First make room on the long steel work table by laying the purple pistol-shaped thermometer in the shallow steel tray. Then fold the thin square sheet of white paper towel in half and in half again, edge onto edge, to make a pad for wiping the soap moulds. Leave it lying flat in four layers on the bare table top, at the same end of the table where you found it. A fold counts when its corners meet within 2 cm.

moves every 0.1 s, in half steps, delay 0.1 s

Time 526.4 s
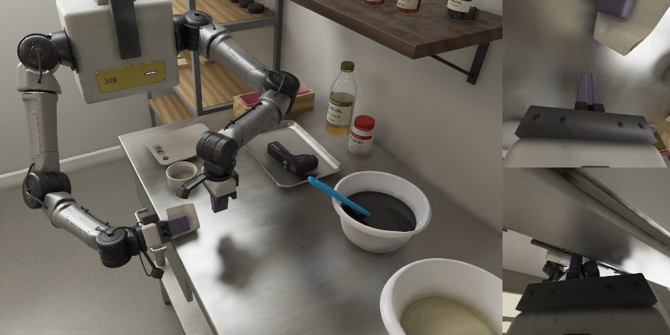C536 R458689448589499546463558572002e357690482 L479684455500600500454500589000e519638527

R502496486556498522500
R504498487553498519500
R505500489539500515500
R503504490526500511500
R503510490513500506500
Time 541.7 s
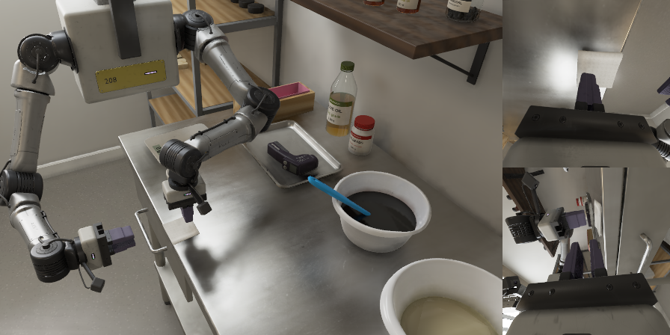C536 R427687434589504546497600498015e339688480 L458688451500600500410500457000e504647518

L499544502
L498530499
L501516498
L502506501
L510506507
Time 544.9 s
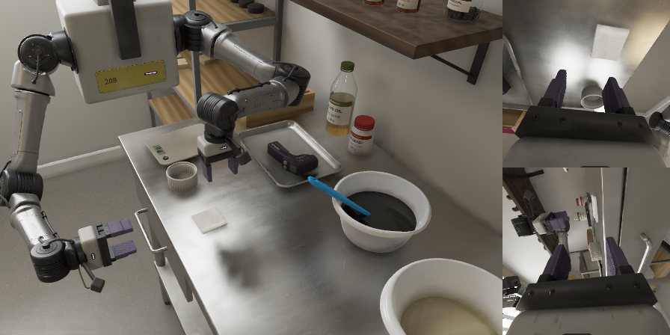C536 R427687434589504546497600498060e339689480 L479667469500600500411500454060e527635534

hold
hold
hold
hold
hold
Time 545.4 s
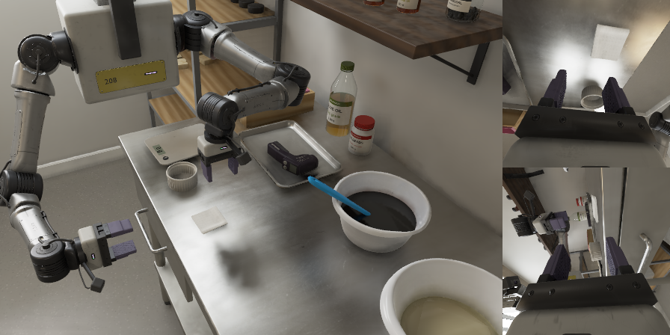C536 R427687434589504546497600498060e339689480 L479667469500600500411500454060e527635534

hold
hold
hold
hold
hold
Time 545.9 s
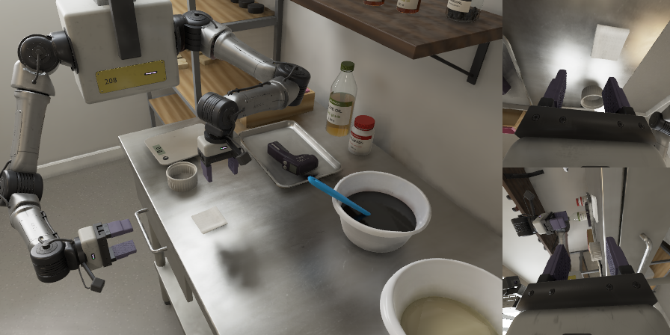C536 R427687434589504546497600498060e339689480 L479667469500600500411500454060e527635534

done
